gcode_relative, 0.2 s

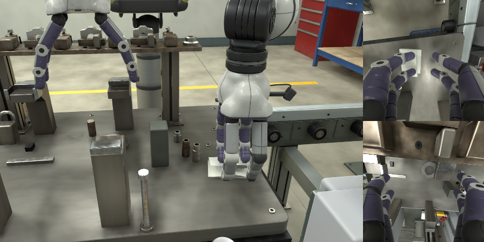R 720 -207 332, 0 0 -100, -7 100 0, 202, tips 29 -117 235, 29 116 235, -29 116 235, -29 -116 235. L 935 142 156, 1 0 -100, 99 -17 1, 50, tips 29 37 234, 29 -38 235, -29 -38 235, -29 37 234. Camera 1518 -96 572, -88 15 -44, 17 99 0

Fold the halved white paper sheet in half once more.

T2 G91 G1 X-2.6 Y0.6 Z6.7 A0.1 B0.0 C-1.3 S48.4
